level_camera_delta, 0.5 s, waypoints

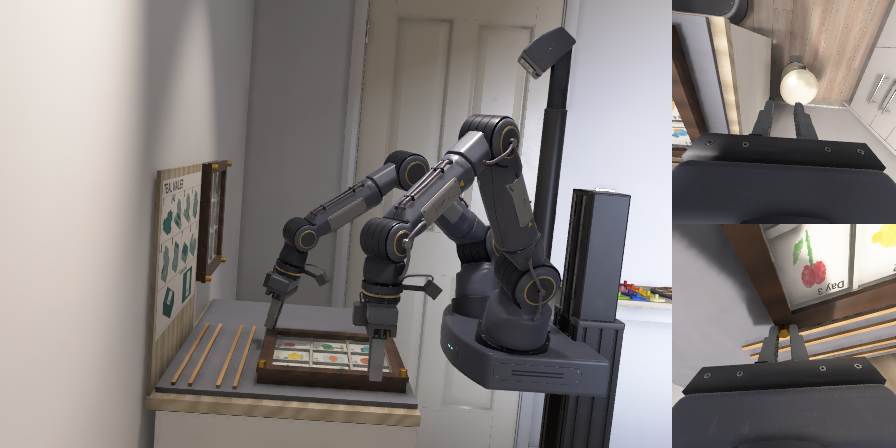R -120 430 1604, -25 97 5, -22 -1 -98, 15. L 96 373 1132, 0 100 0, 3 0 -100, 28. Base. Camera 1332, 1 11 99, 100 -8 0

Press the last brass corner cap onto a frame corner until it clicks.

R500487500500500500513 L500500500 B500500500
